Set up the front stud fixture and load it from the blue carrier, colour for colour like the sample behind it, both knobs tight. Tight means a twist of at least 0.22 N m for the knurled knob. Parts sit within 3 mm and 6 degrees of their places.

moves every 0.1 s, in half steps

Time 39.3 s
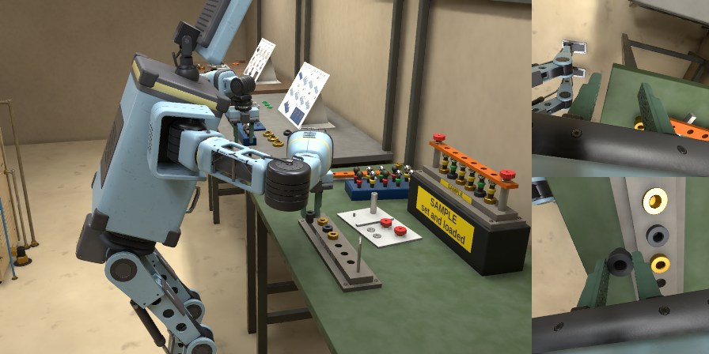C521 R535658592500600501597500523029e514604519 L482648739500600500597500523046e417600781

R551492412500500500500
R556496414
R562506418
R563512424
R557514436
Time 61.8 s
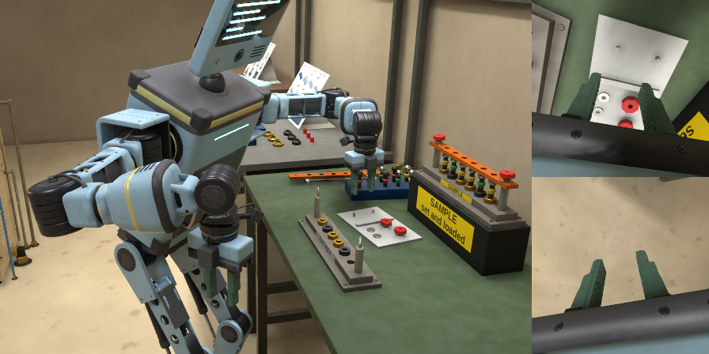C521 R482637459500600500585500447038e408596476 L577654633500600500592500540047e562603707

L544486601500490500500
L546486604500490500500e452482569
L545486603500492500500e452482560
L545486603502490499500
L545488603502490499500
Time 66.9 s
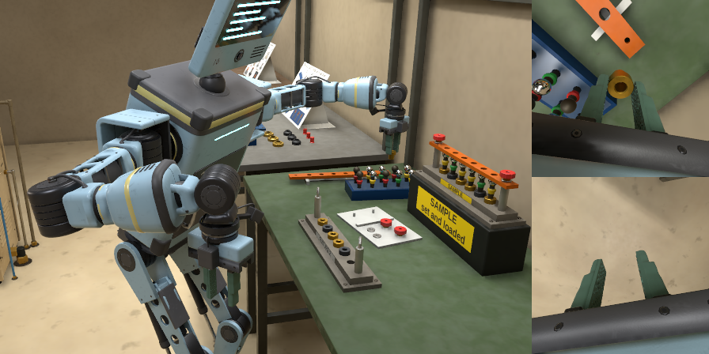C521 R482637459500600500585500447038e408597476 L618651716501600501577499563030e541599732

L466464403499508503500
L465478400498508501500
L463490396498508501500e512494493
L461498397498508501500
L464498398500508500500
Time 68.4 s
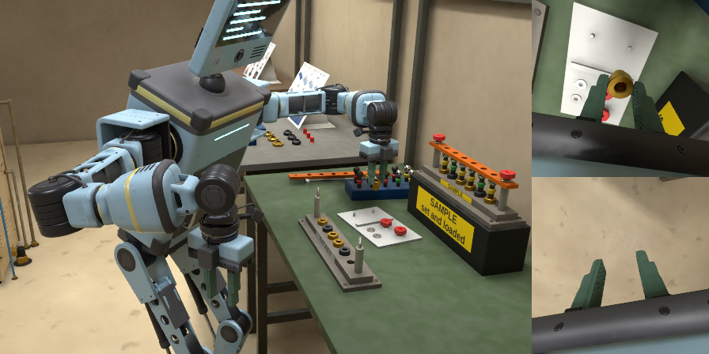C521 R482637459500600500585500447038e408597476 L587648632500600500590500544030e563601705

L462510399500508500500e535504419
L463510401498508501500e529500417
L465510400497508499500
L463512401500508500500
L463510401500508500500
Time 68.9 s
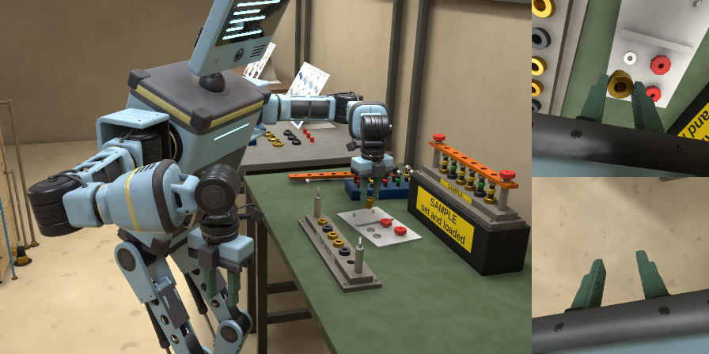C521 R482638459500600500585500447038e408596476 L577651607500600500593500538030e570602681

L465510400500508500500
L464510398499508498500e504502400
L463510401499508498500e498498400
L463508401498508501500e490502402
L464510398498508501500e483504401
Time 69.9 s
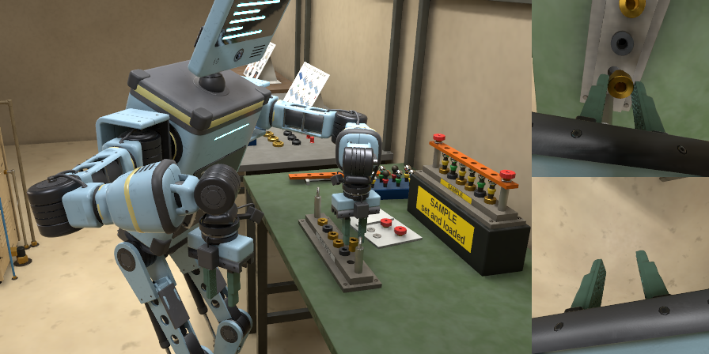C521 R482638459500600500585500447038e408596476 L557658554500600501597500523030e563605631

hold
hold
hold
L499512498502500495500
L497524499502500490500
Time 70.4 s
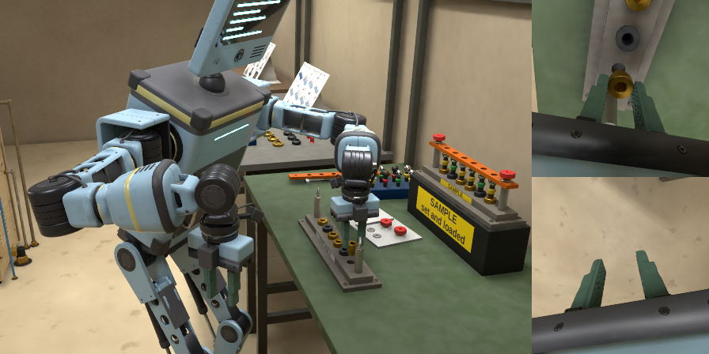C521 R482637459500600500585500447038e408596476 L557660553501600501597498523030e562605630

L497524499501502493500
L498520501500500496500
L501518502
L501520502500500500500
L500522500
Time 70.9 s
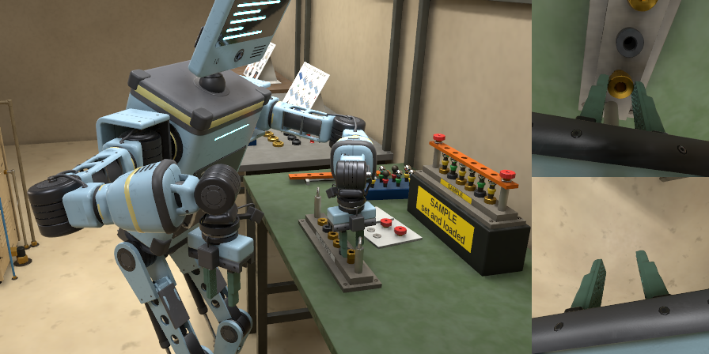C521 R482637459500600500585500447038e408596476 L556666553505600501597495523030e562608629

L500524500
L500516500
hold
hold
L500500500500500500515
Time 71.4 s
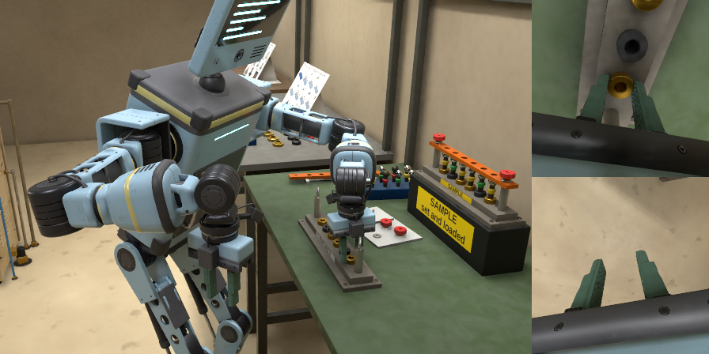C521 R482637459500600500585500447038e408596476 L556669553505600501597495523030e562610629

hold
hold
hold
L501494502500500500491
L502472505
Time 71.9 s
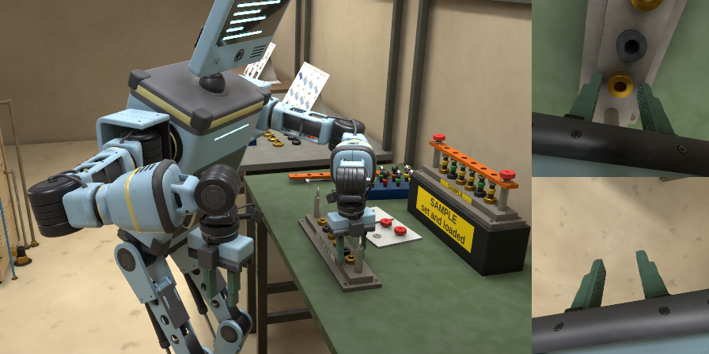C521 R482638459500600500585500447038e408597476 L556668553505600501597495523037e562610629

L509450516500498500500
L525450546500494500500
L543462577501490502500e534476577
L552470593499488503500e534480592
L553472595501486502500e527484595
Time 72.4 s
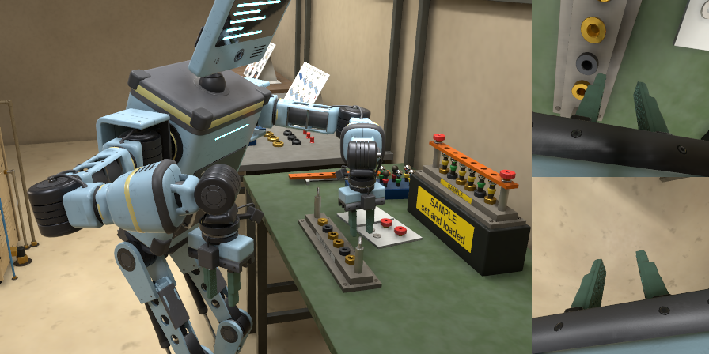C521 R482637459500600500585500447038e408596476 L566657570505600501595495530036e568604644

L551474596501486502500e520488596
L551474596501488502500e515488594
L552474593501488502500e509488590
L553472595501486502500e503486591
L553472595500486500500e497486589
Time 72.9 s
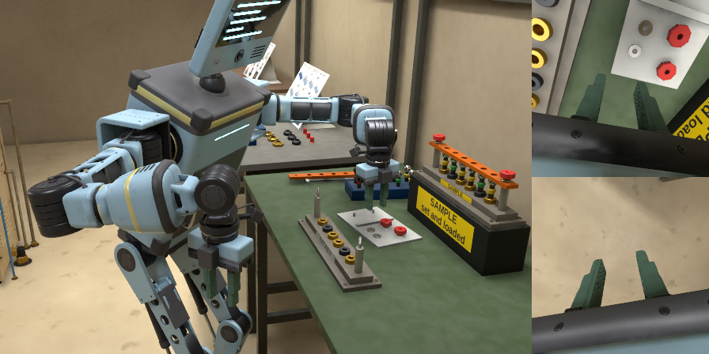C521 R482637459500600500585500447038e408597476 L580650596503600501591496542036e572601670

L552474593500488500500e491488585
L552476593501488502500e488490577
L553474595501488502500e485488574
L553474595501488502500
L552472593500488500500
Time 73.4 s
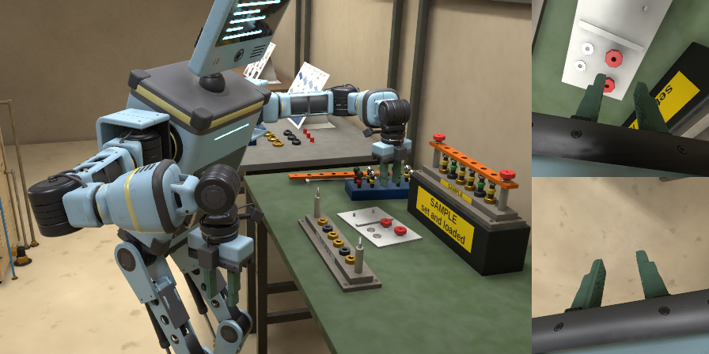C521 R482637459500600500585500447038e408596476 L595642621502600501585498552036e568598691

L552476593500486500500
L552476593501486502500
L553480595501488502500
L553486597500488500500e478490545
L553494597500486500500e477492543
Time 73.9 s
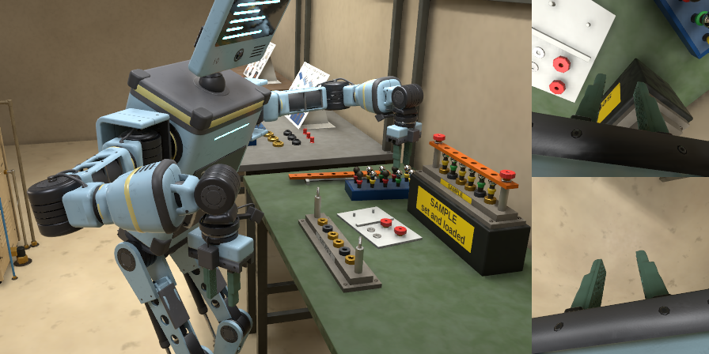C521 R482637459500600500585500447038e408596476 L610637647501600501578499562036e562596706

L553502595500486500500e480498535
L552518593500488500500
L552528593500488500500
L548540590500488500500
L549542588500488500500
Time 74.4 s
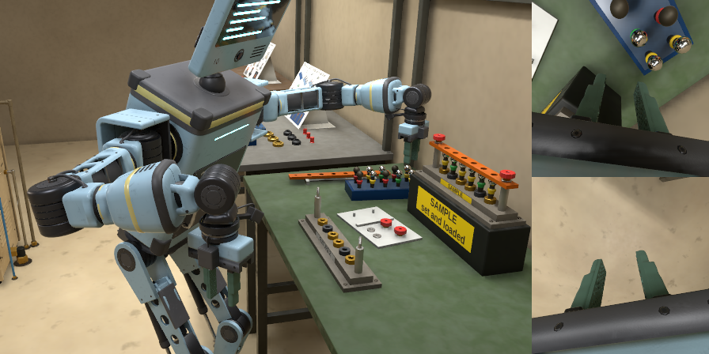C521 R482637459500600500585500447038e408597476 L624644672500600500570500571036e558598713

L541538574500490500500
L531530556500492500500
L517516530
L506506508
hold
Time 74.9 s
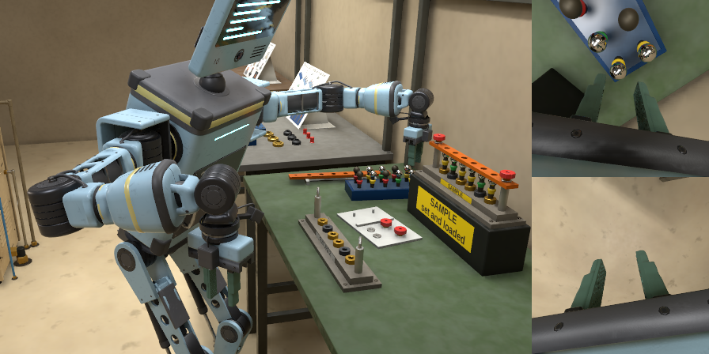C521 R482637459500600500585500447038e408596476 L629649682500600500567500574036e558600713

hold
L496520500500498500500
L494540501
L496548500e497508503
L498542501
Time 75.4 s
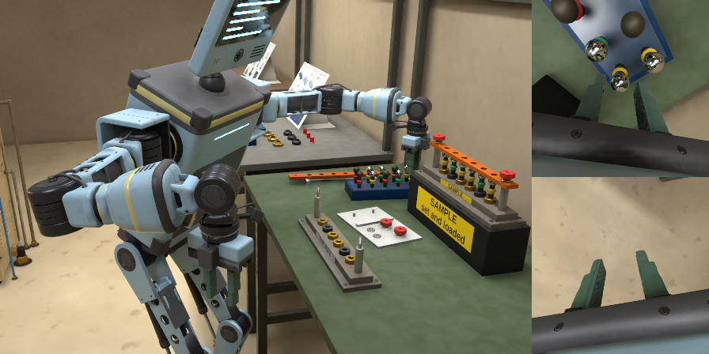C521 R482637459500600500585500447038e408596476 L628657682500600500566500575036e558601714

L500524500
hold
hold
L500498500500500500465
hold
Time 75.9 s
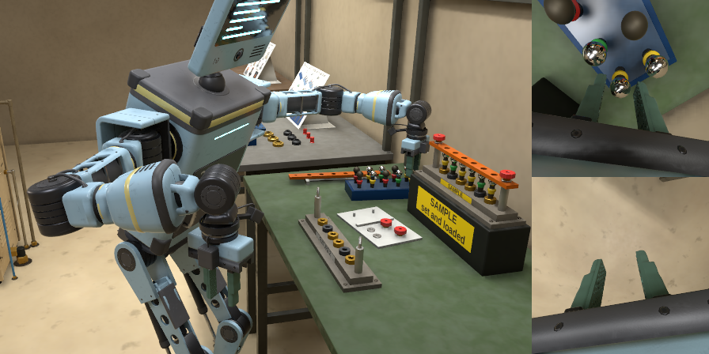C521 R482637459500600500585500447038e408596476 L628659682500600500566500575027e558602714

L500500500
hold
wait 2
L500472500
L500442500
L500416500
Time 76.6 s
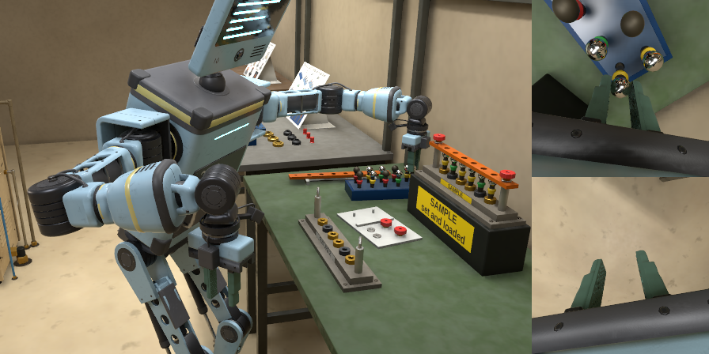C521 R482638459500600500585500447038e408596476 L629655682500600500566500575023e558600714

L498406496
L492402482500502500500
L482408464500506500500
L468426442500508500500e505472491
L458440424500510500500
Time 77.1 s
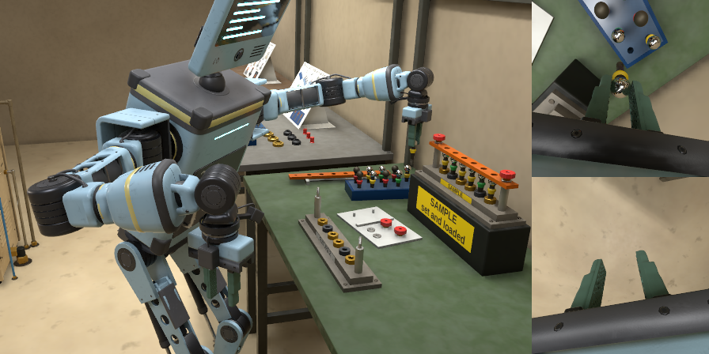C521 R482637459500600500585500447038e408596476 L626631677500600500569500573023e559593712

L454452415500512500500
L452460410500514500500
L450474406501514502500
L450488406501512502500e514494472
L448504407498512501500e517496469
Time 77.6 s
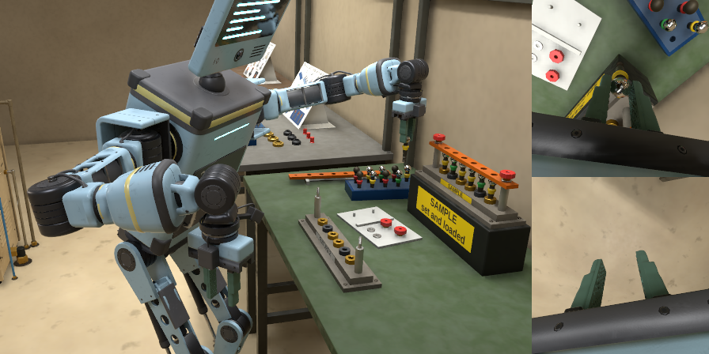C521 R482638459500600500585500447038e408596476 L611621651500600501577499564023e562590706

L448514407498512501500e516500467
L448518407498512501500e518502462
L451522408500512500500e519504454
L450526406500514500500e520504450
L451522408498514501500
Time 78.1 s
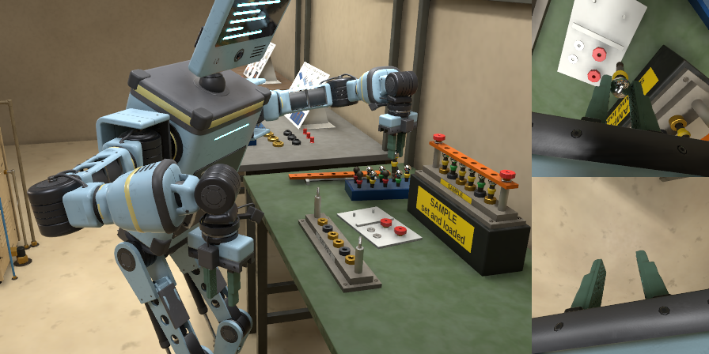C521 R482637459500600500585500447038e408596476 L598625628500600500583499555023e567591694

L449524409500512500500
L449522409500512500500
L449524409500512500500
L450524406498512501500
L450524406498512501500e509504420
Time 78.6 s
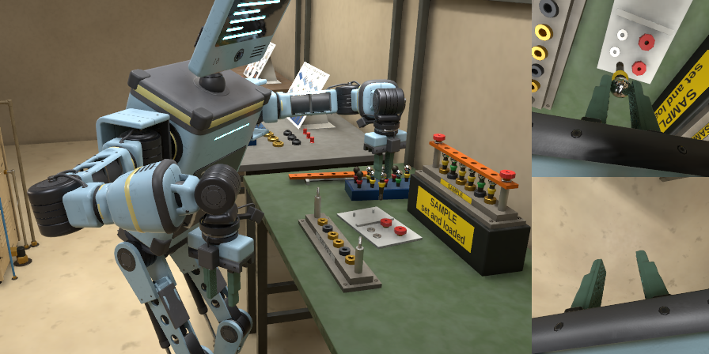C521 R482637459500600500585500447038e408596476 L584632603500600501589500545023e571594676

L452522410500512500500e504500420
L449522409500514500500e500504415
L448522407500514500500e495508413
L451522408497512499500e489508415
L450524406497512499500e483508411
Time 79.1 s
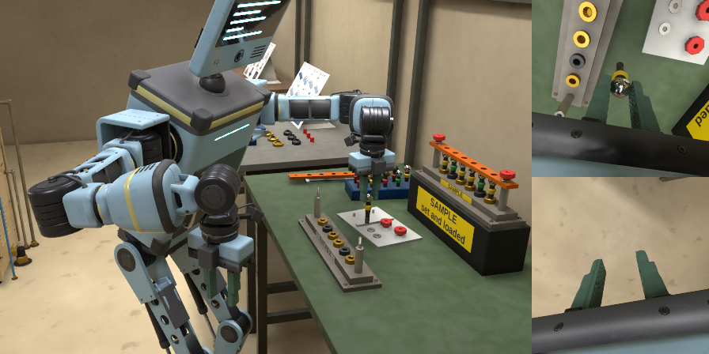C521 R482637459500600500585500447038e408596476 L569639576500600500594500533023e570595653

L451524408500512500500e478508409
L453524412500512500500e473510414
L457518423500510500500e472508425
L468512442500508500500e475504443
L482508469e486502473
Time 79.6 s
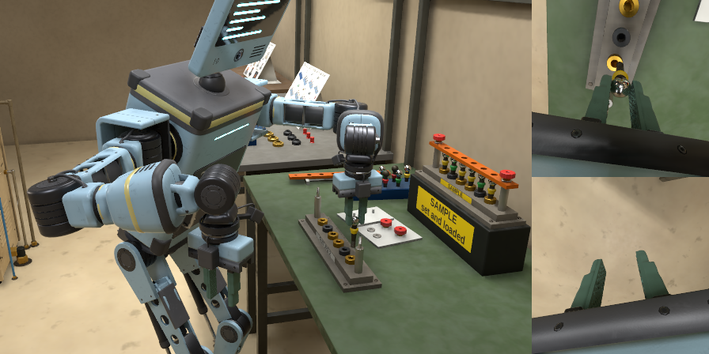C521 R482638459500600500585500447038e408596476 L557645554500600501597500523023e563597631

L495502489497502499500
hold
L501500502
hold
L500512500
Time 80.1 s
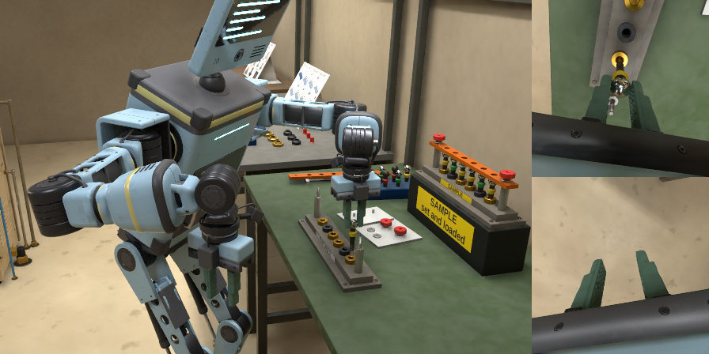C521 R482637459500600500585500447038e408596476 L556645553500600500597500523023e563597630

L500526500
L500530500
L500524500
L500522500
L500526500
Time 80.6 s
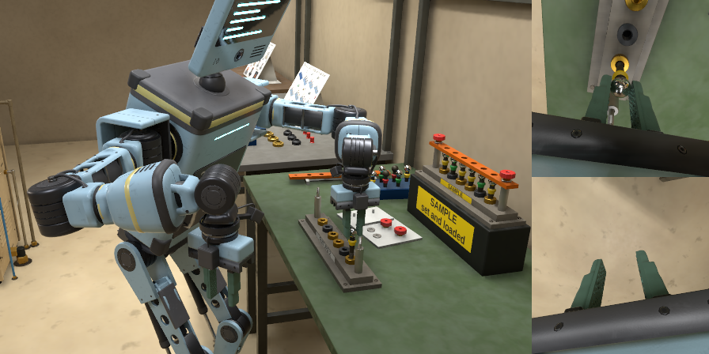C521 R482637459500600500585500447038e408596476 L556652553500600500597500523023e563601630

L500530500
L500528500
L500518500
hold
hold
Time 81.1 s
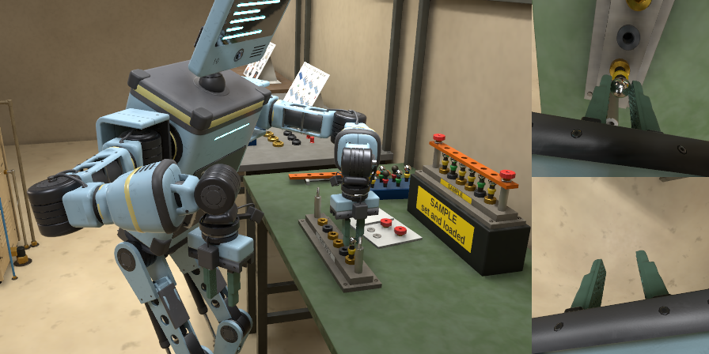C521 R482637459500600500585500447038e408596476 L556657553500600500597500523023e563604630

L500500500500500500512
hold
hold
L500500500
L500496500
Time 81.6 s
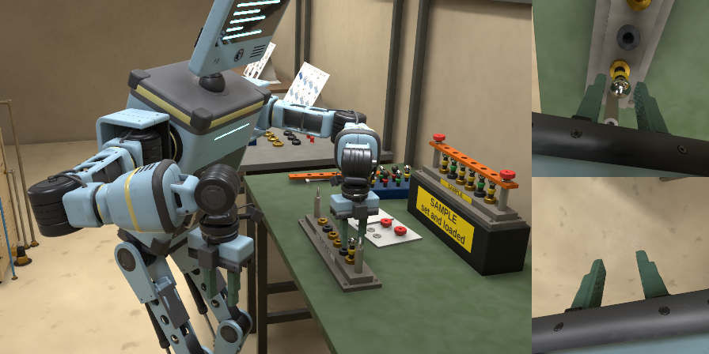C521 R482638459500600500585500447038e408596476 L556657553500600500597500523035e563604630

L500470500
L503444507500498500500
L519450539500494500500e519470538
L536470576500490500500e532480573
L545488598501486502500e534494597
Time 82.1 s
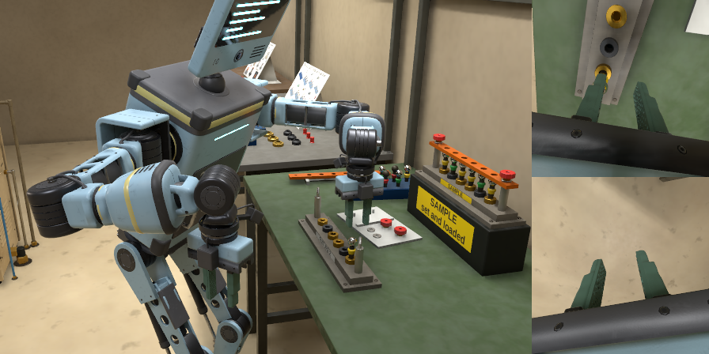C521 R482638459500600500585500447038e408597476 L562648564501600500596500528035e567599639

L547496602501486502500
L545502603500486500500
L546504604502486499500
L548502604503486501500
L547502602501486502500e499498598
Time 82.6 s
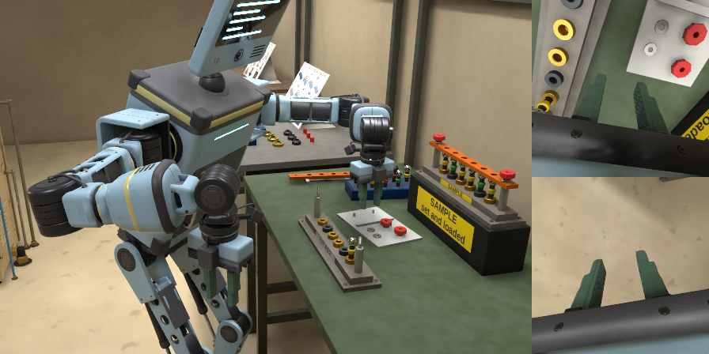C521 R482637459500600500585500447038e408596476 L575648591500600500591500541035e572600666

L546502600500486500500e494496596
L547500602500486500500e488498597
L545502603501486502500e483500590
L548502604501486502500e478498584
L548502604502486499500
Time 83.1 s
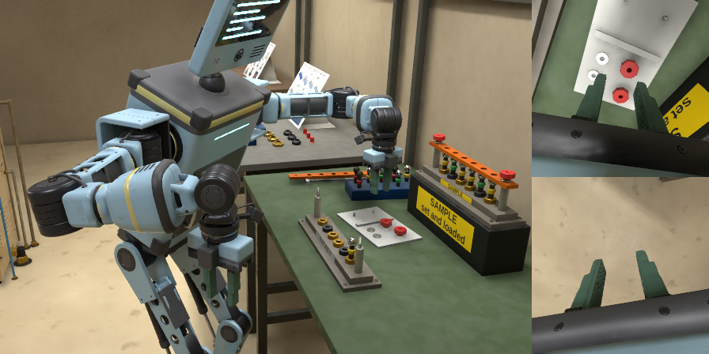C521 R482637459500600500585500447038e408596476 L588648619500600500585501552035e568600692

L547502602502486499500
L548502604502486499500
L547502602500486500500
L547502602500486500500
L547502602500486500500
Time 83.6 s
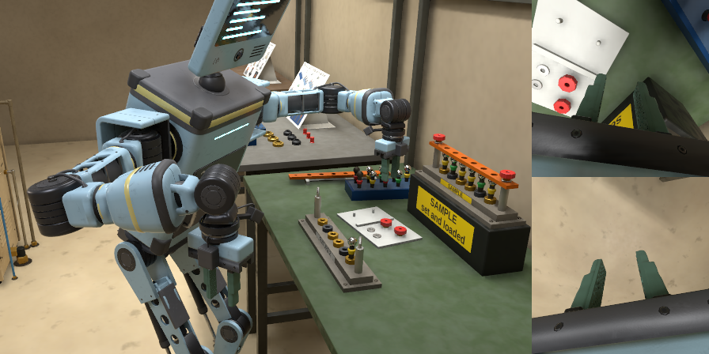C521 R482637459500600500585500447038e408596476 L601649647500600500578500563035e560600711

L547502602502486499500
L548502604502486499500e470492541
L547502602500486500500e477490532
L545500598500486500500
L540500585502488499500
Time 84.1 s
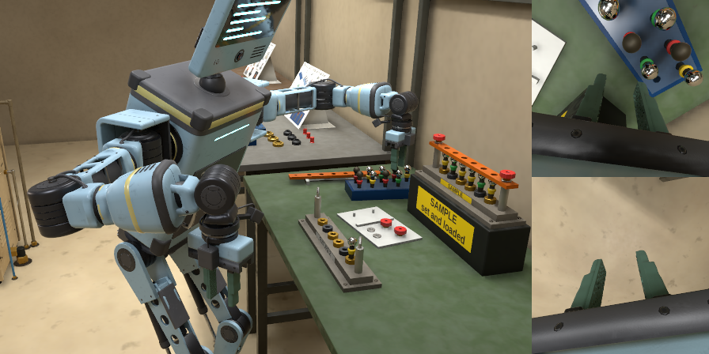C521 R482637459500600500585500447038e408597476 L614649674500600500569500573035e552599721

L532500567502492499500
L518502536500496500500
hold
L500500500
hold
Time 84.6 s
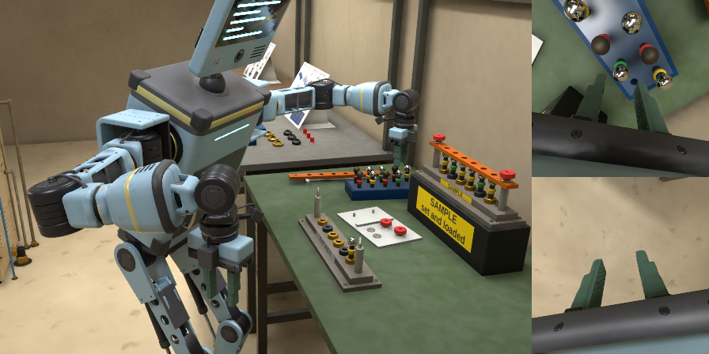C521 R482637459500600500585500447038e408597476 L617649681500600500567500574035e551599722

L500502500
L500520500
L500540500
L501546502
L500542500
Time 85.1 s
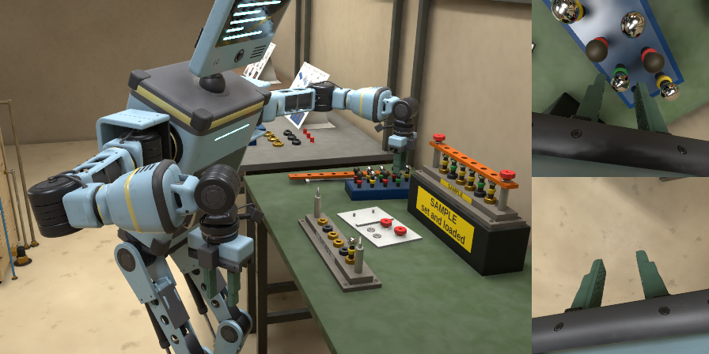C521 R482638459500600500585500447038e408597476 L617656681500600500567500574035e551601722

L500524500
L500508500
hold
L500500500500500500465
hold
